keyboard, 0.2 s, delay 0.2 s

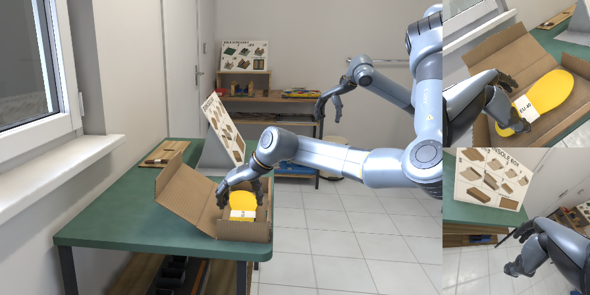R 407 283 1311, 0 100 -1, -68 1 73, 60, tips 16 8 124, 27 85 125, 6 85 125, -16 85 121. L 56 426 892, 9 97 20, 97 -4 -26, 80, tips 17 2 124, 28 -95 125, 6 -95 125, -17 -98 121. Base. Camera 489, 0 29 96, 100 1 0

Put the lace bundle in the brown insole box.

L> a7 r23 w9 k2 e5 j1 x15 thumb 0 -10 0 index -1 8 -1 middle 0 12 0 ring 1 9 0
